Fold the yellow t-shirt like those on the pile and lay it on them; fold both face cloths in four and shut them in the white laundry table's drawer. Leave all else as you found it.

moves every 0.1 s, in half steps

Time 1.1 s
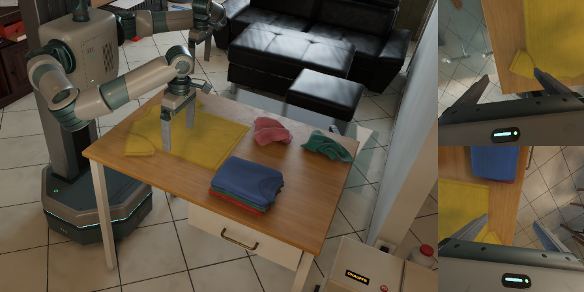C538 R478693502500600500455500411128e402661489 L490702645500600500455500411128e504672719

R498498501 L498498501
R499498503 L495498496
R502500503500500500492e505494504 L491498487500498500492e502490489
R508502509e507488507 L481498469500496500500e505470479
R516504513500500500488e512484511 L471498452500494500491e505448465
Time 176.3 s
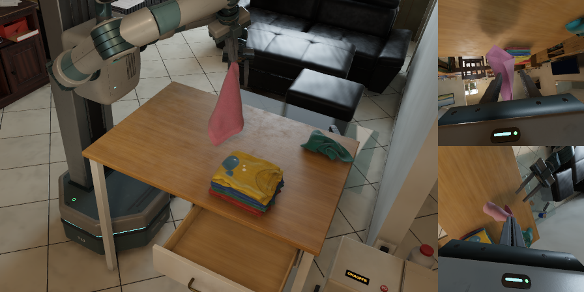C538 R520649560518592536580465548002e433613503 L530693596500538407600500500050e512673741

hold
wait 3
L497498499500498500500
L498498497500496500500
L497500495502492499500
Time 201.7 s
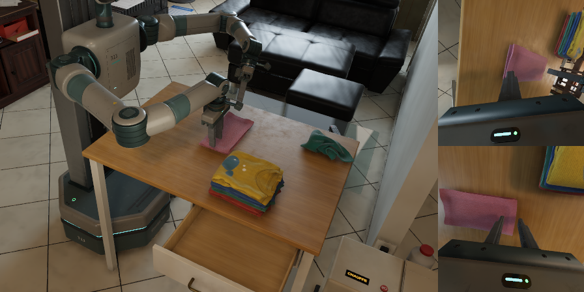C538 R510733552506599513452514414040e444672486 L533732611483579441500440420000e518681732

R496504501
L496500498
hold
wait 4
R498502501 L496500498
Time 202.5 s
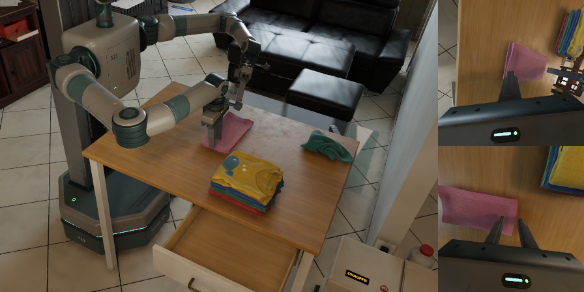C538 R510733552506599513454514412040e444672486 L533732611483578440499439421000e518682732

R498506501 L493504497
R497514499 L491510497
R496520498 L489514495
R494524499 L487518492500502500500
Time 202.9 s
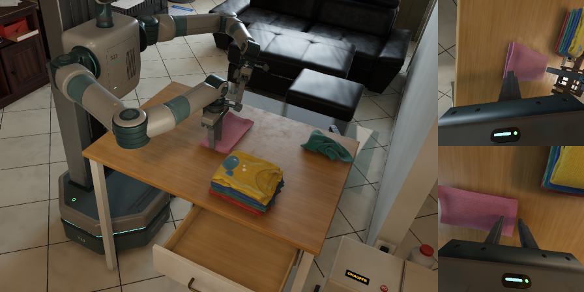C538 R510735552506599513454514413040e444674486 L532734611483578440499439421000e518682732

R494524499 L486518490
R496524501 L488518489
R496524501500500500503 L489516491
R496522501 L492514491
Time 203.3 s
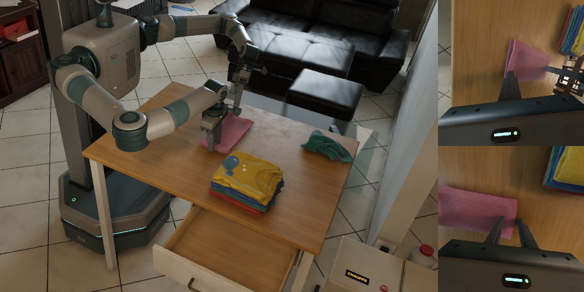C538 R509739552506599513454514413042e443676485 L530737609482578440498439421000e518684731

R497516499500500500496 L493512493
R498510501 L494508495
hold
hold
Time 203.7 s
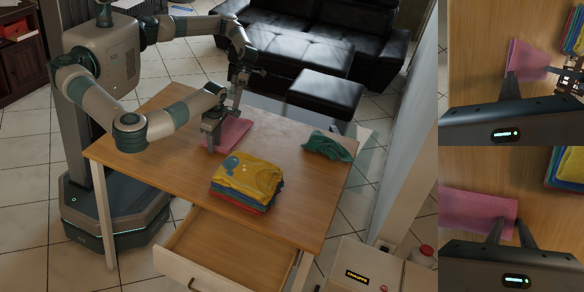C538 R509741552506599513454514413038e443677485 L530739608482578440498439421000e519684730

hold
hold
hold
R498504501500500500495
R499504503500500500490
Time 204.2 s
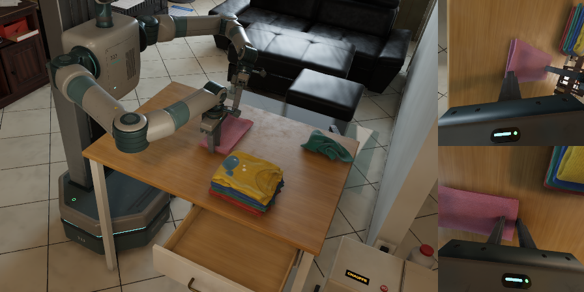C538 R509741553506599512454514413029e444677486 L530739608482578440498439421000e519684730

hold
R499504503500500500494
hold
R499504503500500500494
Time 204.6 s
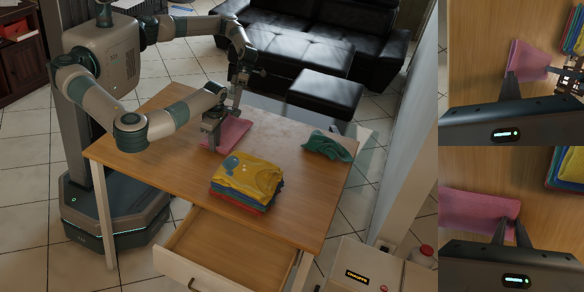C538 R510741553506599513454514413020e444677486 L530739608482578440498439421000e519684730

R501504504
R501504504500500500493
R500504507
R500506507500500500493
